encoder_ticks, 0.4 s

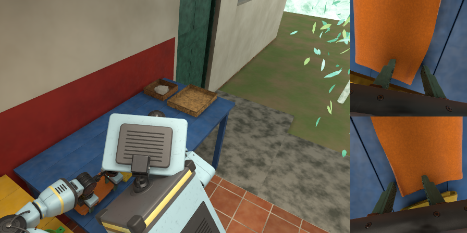R joints 142 28 -104 122 88 -78 4, 446 -81 31, 20 0 -98, 98 -1 20, 51. L joints 140 28 -102 122 87 -79 4, 444 77 31, 20 0 -98, -98 0 -20, 51. Torso joints 280. Base. Camera -266 438 1090, 44 -68 -59, -82 -57 5
3663,2365,864,3439,3047,1164,2099,51,3644,2363,886,3439,3039,1144,2098,51,280,0,0,2048

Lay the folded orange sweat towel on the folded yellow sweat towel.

3669,2357,826,3478,2933,1182,2166,25,3650,2349,849,3475,2930,1159,2170,25,278,0,0,2048
